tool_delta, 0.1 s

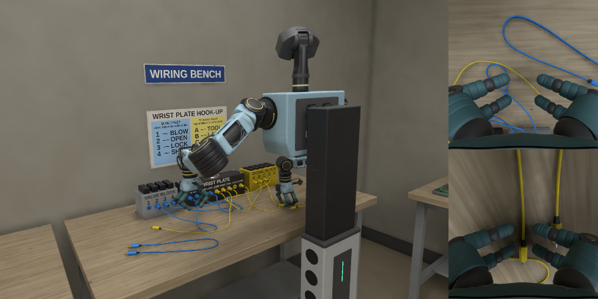R 297 576 1436, 8 100 2, 26 0 -97, 24, tips 19 -20 110, 19 20 109, -19 21 110, -19 -20 109. L -136 459 1136, 5 100 -7, -84 0 -54, 34, tips 19 25 110, 19 -25 110, -19 -25 109, -19 25 109. Base. Camera 574, -1 19 98, 100 3 0

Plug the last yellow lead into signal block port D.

R499500505499499501490t500506500i500495500m500494500r500505500 L500500500500500500501t500501500i500499500m500499500r500501500 B500500500
